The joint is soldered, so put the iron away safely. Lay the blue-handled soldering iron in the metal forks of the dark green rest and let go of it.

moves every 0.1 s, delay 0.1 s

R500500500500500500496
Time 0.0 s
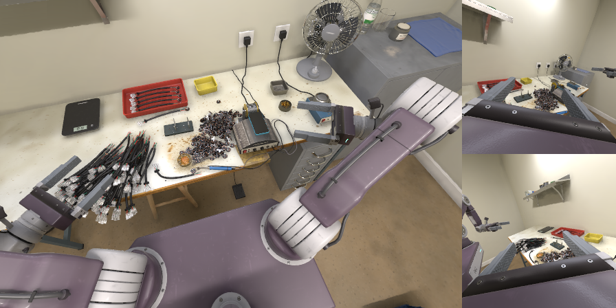C558 R548619357403507524524503597110e582566314 L406624316545507589589502454110e393558254

R496503500500500499500
R489508499500499496491
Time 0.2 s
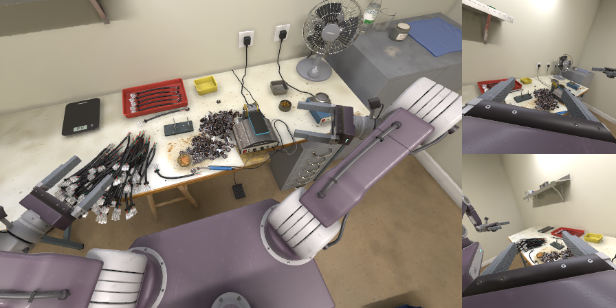C558 R548619357403507524524503597106e582566314 L406624316545507589589502454110e392558254

R479517499499498492500
R469525499498497489490
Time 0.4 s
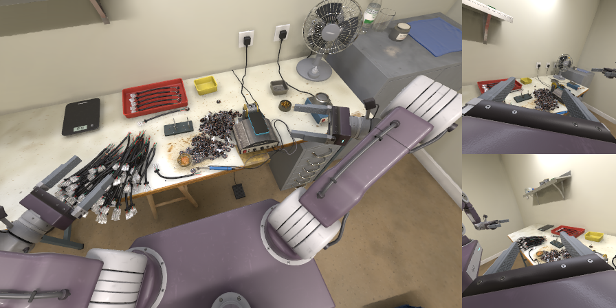C558 R545622357403511523523502597097e581565315 L406624316545507589589502454110e392558254

R462532499498496486500
R458535499498495484490
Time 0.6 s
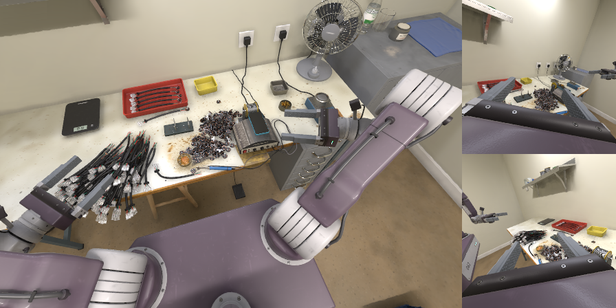C558 R537628356404519521521501598087e578563316 L406624316545507589589502454110e392558254

R457537499498495484500
R457537499499495484490
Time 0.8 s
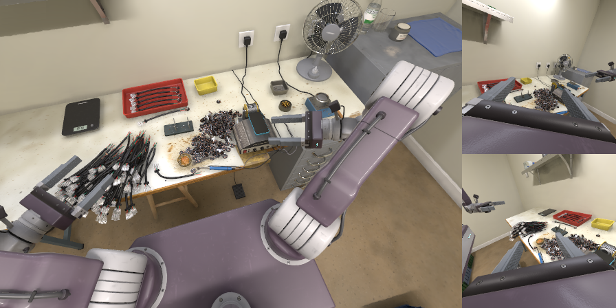C558 R528635356406530517518500598077e573561319 L406624316545507589589502454110e393558254

R458537498499496483500 L500499499
R458536498498496483489
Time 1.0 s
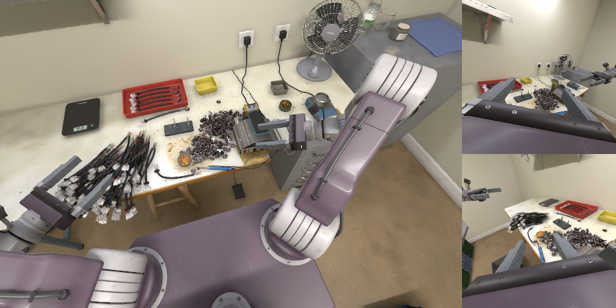C558 R519644356410540513514499599067e567560322 L406624316545507589589502454110e393558254

R459536499498496483500
R460536499498495483489
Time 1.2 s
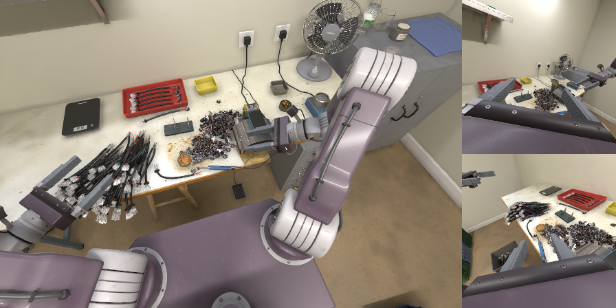C558 R510651356415551510511499599056e560558325 L406624316545507589589502454110e393558254

R464534499498495482500
R471531499498496482497
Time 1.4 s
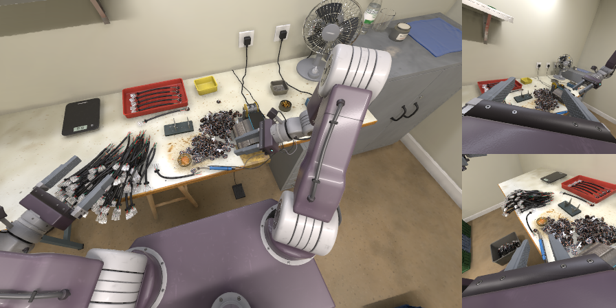C558 R503657355419559507508499600045e552558328 L406624316545507589589502454110e393558254

R473532499499497485500
R470537500500498492500
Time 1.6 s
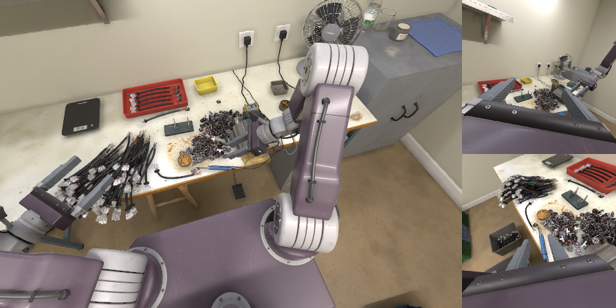C558 R496666355430571502503500600042e543558330 L406624316545507589589502454110e393558254

R470540500
R473541501
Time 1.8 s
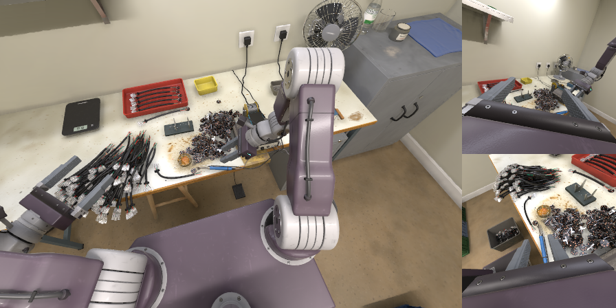C558 R489674355433574501502501600042e537562334 L406624316545507589589502454110e393558254

R480534501
R487525501501501499497
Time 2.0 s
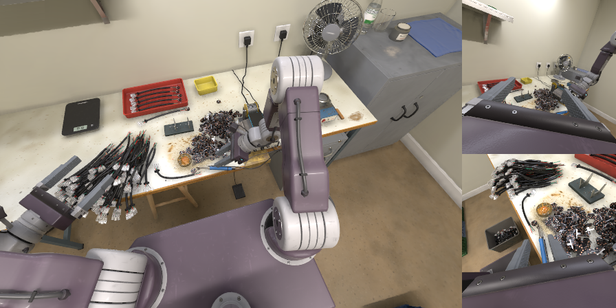C558 R483683355433574500501501600042e532569338 L406624316545507589589502454110e393558254

R494514500
R498505500
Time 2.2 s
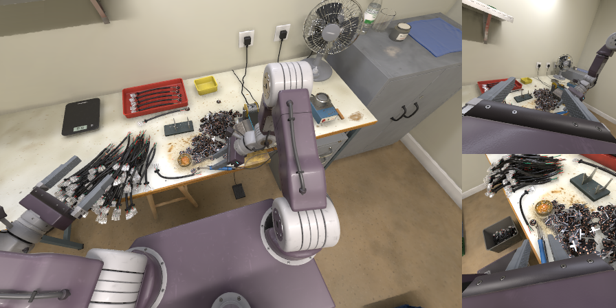C558 R481687355433574501502500600042e529574341 L406624316545507589589502454110e393558253

hold
hold
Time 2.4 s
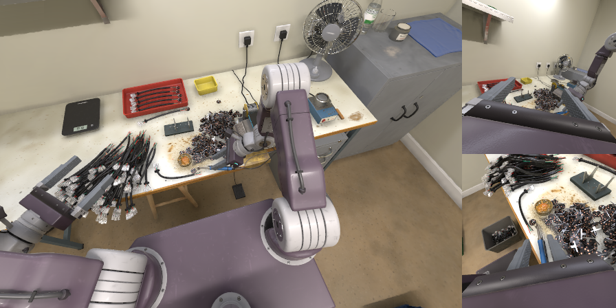C558 R481688355434575501502500600039e528575341 L406624316545507589589502454110e393558254

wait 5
R502499499
hold
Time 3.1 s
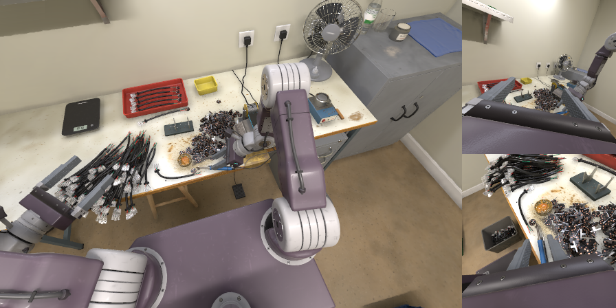C558 R480688355433575502502500600039e528575341 L406624316545507589589502454110e393558254

hold
R500500500
R498506500
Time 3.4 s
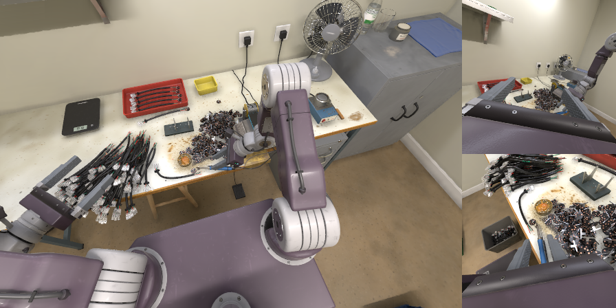C558 R481688355433575502502500600039e528575341 L406624316545507589589502454110e393558254

R496513500500500501500
R495518499
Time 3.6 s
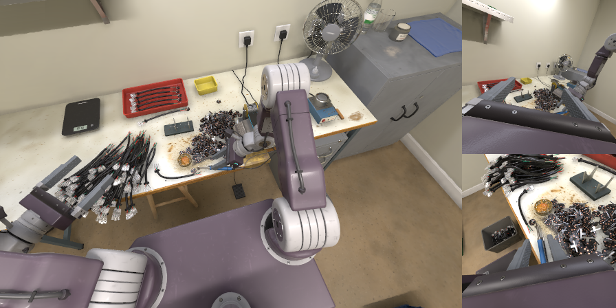C558 R480689355433575502502500600039e527576342 L406624316545507589589502454110e393558254

R495519500
R497516500
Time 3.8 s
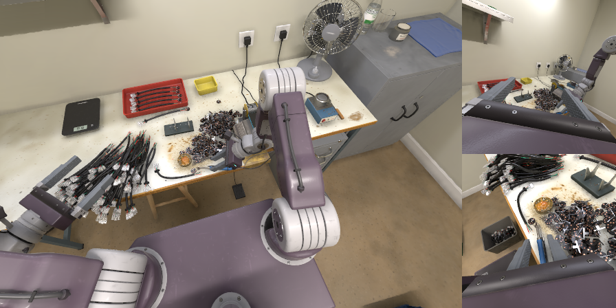C558 R479693355433574501502500600039e527580343 L406624316545507589589502454110e393558254

R499512500
R501507499
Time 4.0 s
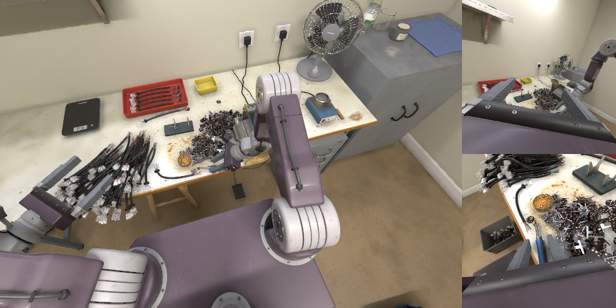C558 R478697355433574501502500600039e526584344 L406624316545507589589502454110e393558254

R501502499
R501499500500501500500
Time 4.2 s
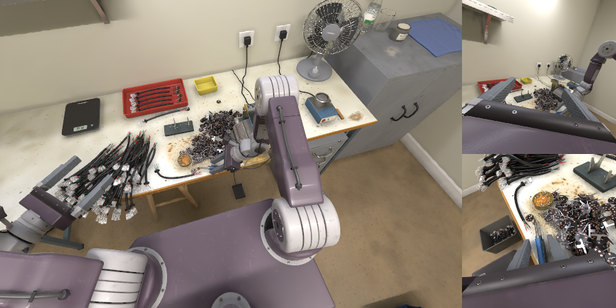C558 R478699355433574501502500600039e525586345 L406624316545507589589502454110e393558254

hold
hold
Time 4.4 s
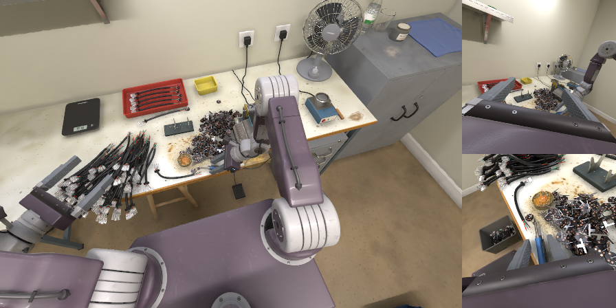C558 R478699355433574502503500600039e525586345 L406624316545507589589502454110e393558254

R501499499500500500461
hold
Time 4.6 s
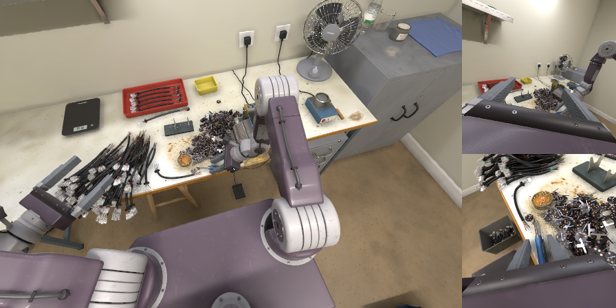C558 R478699355433574502503500600039e525586345 L406624316545507589589502454110e393558254

hold
hold
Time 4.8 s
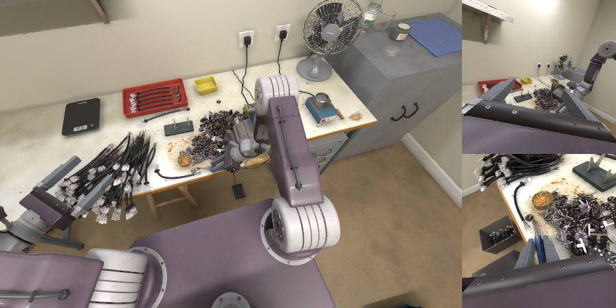C558 R478699355433574502503500600020e525585345 L406624316545507589589502454110e393558254

hold
hold
R498492500
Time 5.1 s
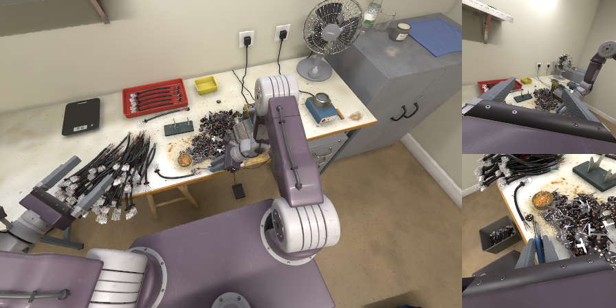C558 R478699355433574502503500600020e525585345 L406624316545507589589502454110e393558254

R494484500
R482477498501498502500
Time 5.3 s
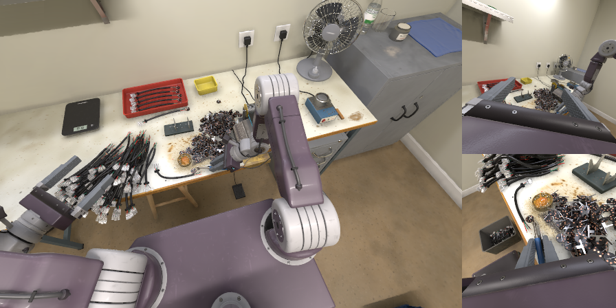C558 R477697355433574502503500600020e525584344 L406624316545507589589502454110e393558254

R469476495501497503500
R457481494501496504500
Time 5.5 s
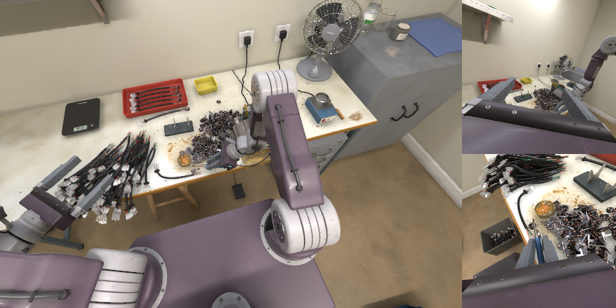C558 R472692355432573501502499600020e523581343 L406624316545507589589502454110e393558254

R449487493502495505500
R446491493502494506500
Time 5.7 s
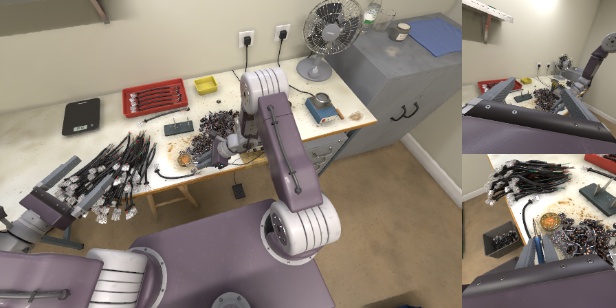C558 R463689354430572500498499600020e517578340 L406624316545507589589502454110e393558254

R446491493502495507500
R446489496503496507500
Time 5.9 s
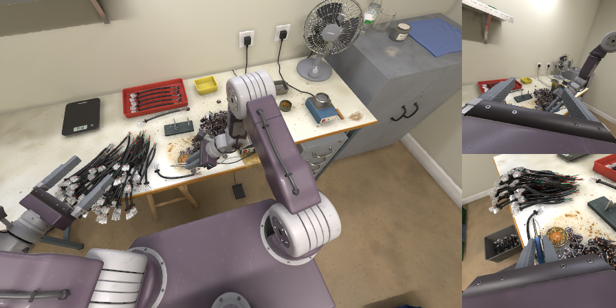C558 R451687352428569497494497600020e510579338 L406624316545507589589502454110e393558254

R447487500504496506500
R448483507506499505500
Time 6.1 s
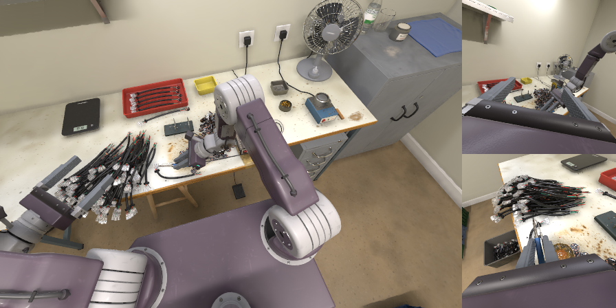C558 R439685351425566497491495599020e503580335 L406624316545507589589502454110e393558254

R451480516508502505500
R460479530510503504500
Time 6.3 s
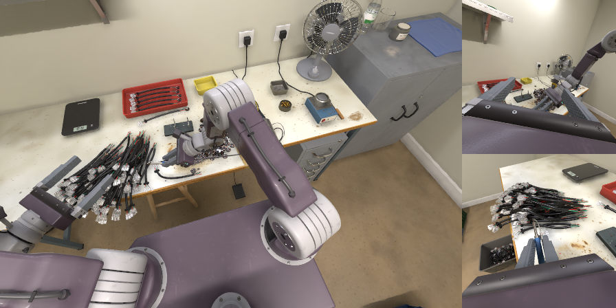C558 R429682353423564499491490599020e498581332 L406624316545507589589502454110e393558253

R472482542512502502500
R488487551513501501500
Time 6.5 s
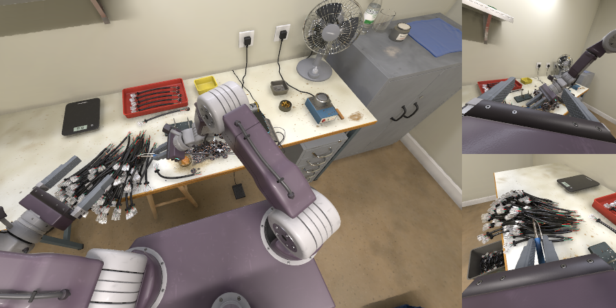C558 R421678361422562505492483598020e495581331 L406624316545507589589502454110e393558254

R501492556514500500500
R510497557514499499500
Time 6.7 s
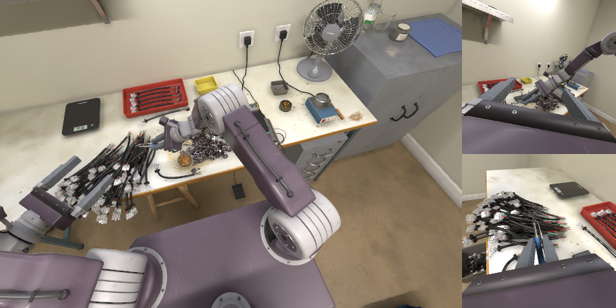C558 R419676371422562510492474596020e496583332 L406624316545507589589502454110e393558254

R516500556513498499500
R522504552512498498500
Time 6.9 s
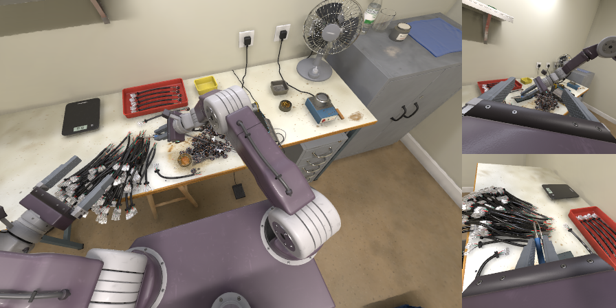C558 R421676383422561515491465593020e497587334 L406624316545507589589502454110e393558254

R528508549512498498500
R531510544511498498500
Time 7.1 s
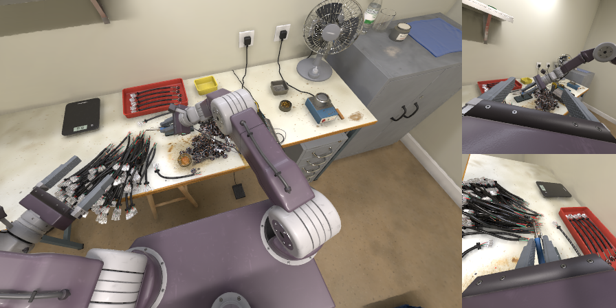C558 R425677394423561519489458590020e501592338 L406624316545507589589502454110e393558254

R530510538509498498500
R524508529507499498500
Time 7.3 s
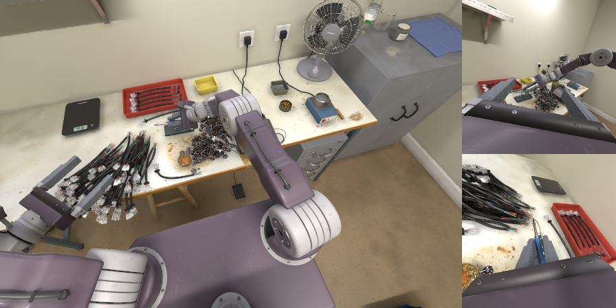C558 R432679402423560522486452586020e505598341 L406624316545507589589502454110e393558253

R516505519505499499500
R509502510
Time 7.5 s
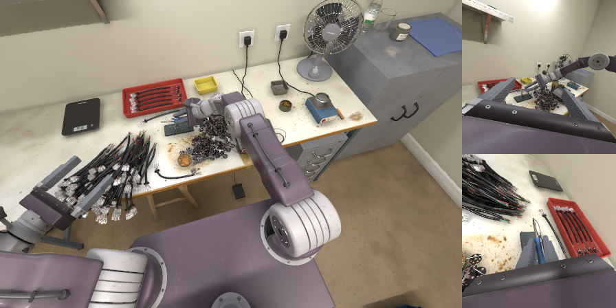C558 R435681407424560523485449585020e508604343 L406624316545507589589502454110e393558253

hold
hold
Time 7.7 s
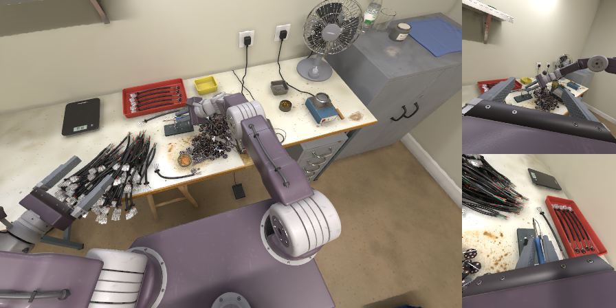C558 R437681410424560524485447584020e509606343 L406624316545507589589502454110e393558253

hold
hold
R501505499501500499500
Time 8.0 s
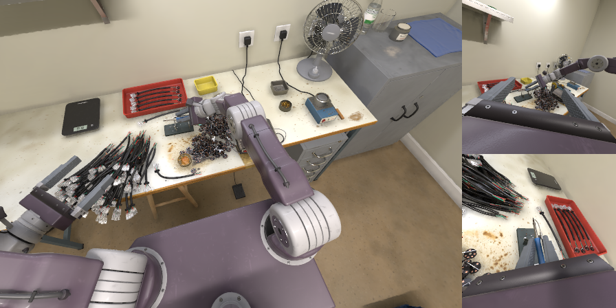C558 R437682410424560524485447584020e509606343 L406624316545507589589502454110e393558253

R501512499
R501515499
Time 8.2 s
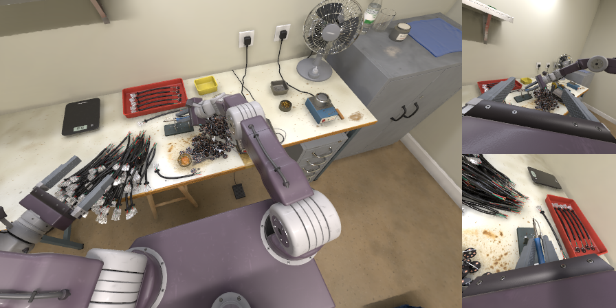C558 R437683410424561525484447583020e509607343 L406624316545507589589502454110e393558254

R501514499
R501512499
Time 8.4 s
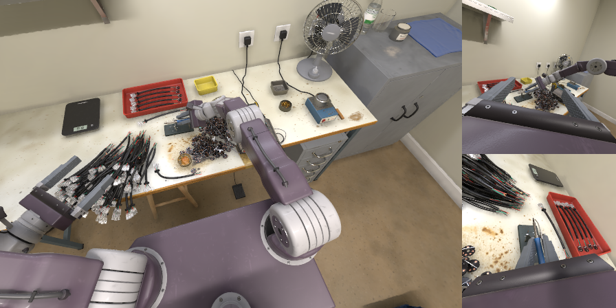C558 R437687410424561524484447583020e509610343 L406624316545507589589502454110e393558253

R502510499
R502505499
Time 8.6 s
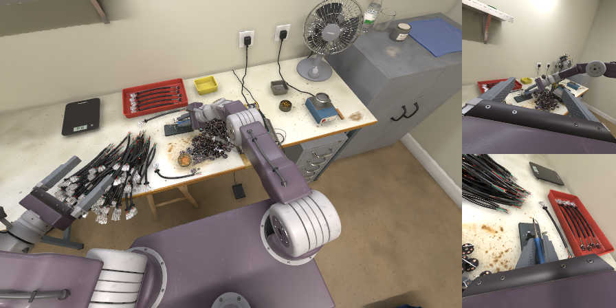C558 R437689410424561524484447583020e509613343 L406624316545507589589502454110e393558253

R501501500
hold
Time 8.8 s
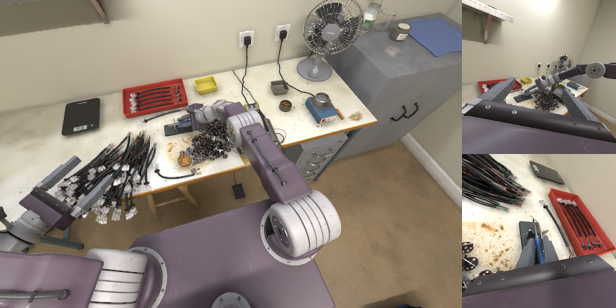C558 R437690410424561525484447583020e509615343 L406624316545507589589502454110e393558253

R501499499
R501499499500499500515
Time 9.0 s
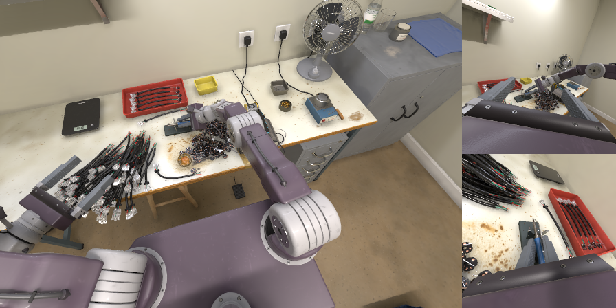C558 R437691410424561525484447583020e509616343 L406624316545507589589502454110e393558253

R501499499500499500509
R502499499500500500500
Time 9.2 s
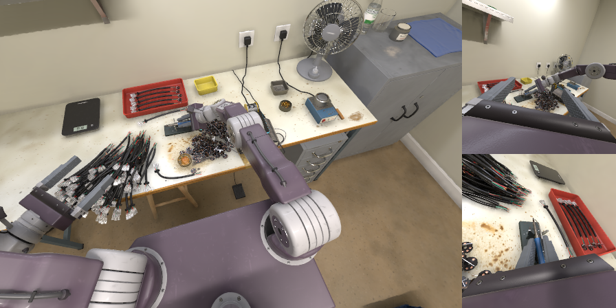C558 R437691410424561524484447583020e509616343 L406624316545507589589502454110e393558253

hold
R501497499
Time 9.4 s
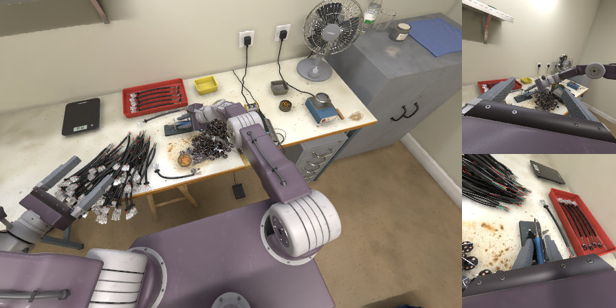C558 R437691410425561524484447583029e509616343 L406624316545507589589502454110e393558253

R503492495
R506485491500500500508
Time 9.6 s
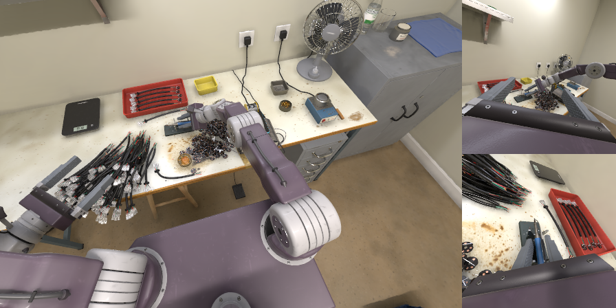C558 R437690410424561524484447583029e509615343 L406624316545507589589502454110e393558253

R513474487
R520466483500500500525
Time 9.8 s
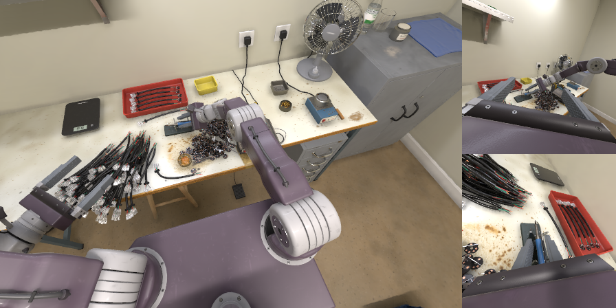C558 R439686407425561525484447583030e509609343 L406624316545507589589502454110e393558253

R525462483
R527464485499499500506
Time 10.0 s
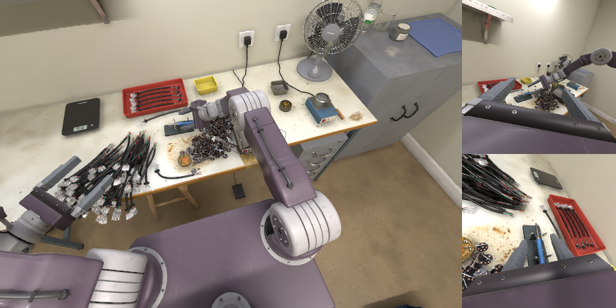C558 R443679404425561525485446583054e511597343 L406624316545507589589502454110e393558253

R522472489
R515481493
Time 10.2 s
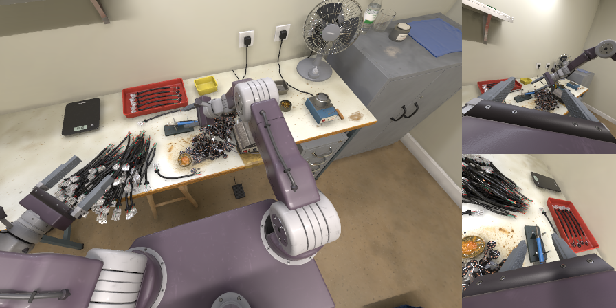C558 R449672402425561525485446583060e514587342 L406624316545507589589502454110e393558254

R508491496
hold
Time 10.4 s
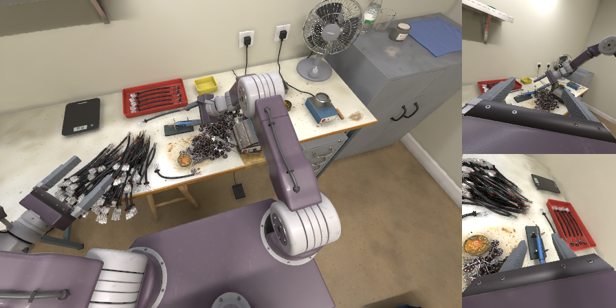C558 R451668401424561525484447583060e516582341 L406624316545507589589502454110e393558254

hold
hold
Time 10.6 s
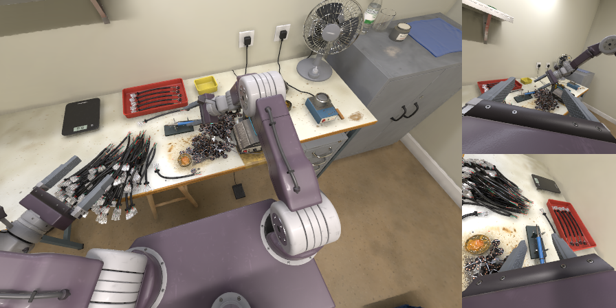C558 R451668400425561524484447583060e516581341 L406624316545507589589502454110e393558254

hold
hold
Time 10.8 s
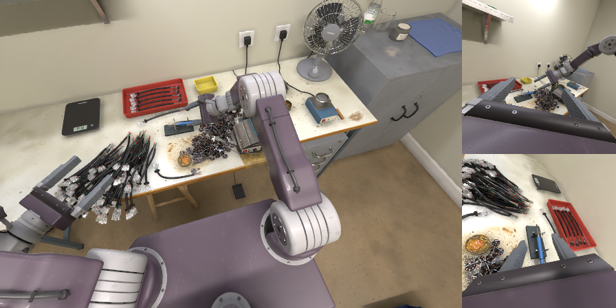C558 R451668400424561524484447583060e516581341 L406624316545507589589502454110e393558253

hold
hold
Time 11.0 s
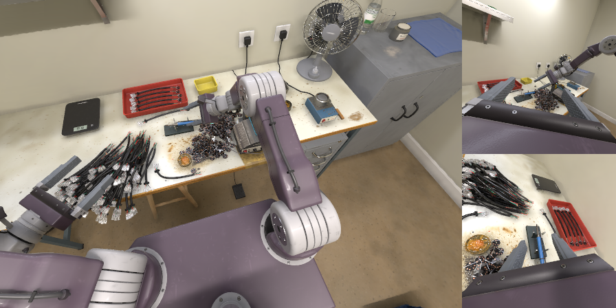C558 R451668400424561524484447583060e516581341 L406624316545507589589502454110e393558254

hold
hold
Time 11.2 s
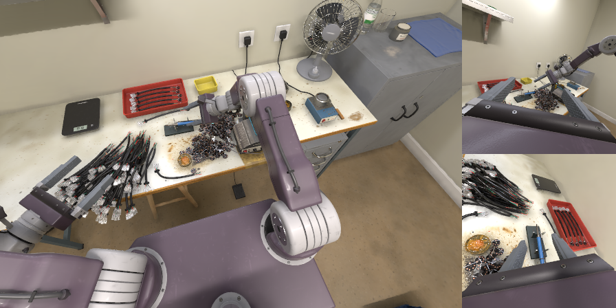C558 R451668400424561524484447583060e516581341 L406624316545507589589502454110e393558254

hold
